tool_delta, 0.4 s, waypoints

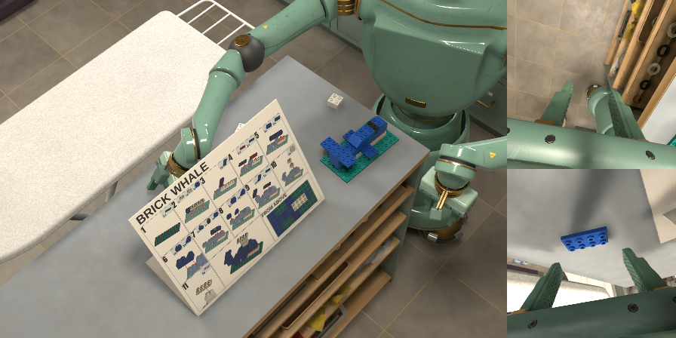R -343 1289 771, -58 79 -21, 34 0 -94, 80. L 320 1264 691, 1 100 0, -74 0 68, 48. Base. Camera 2179, -7 83 55, 100 8 0

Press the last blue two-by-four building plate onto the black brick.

R501502499499500500500 L500500500 B500500500
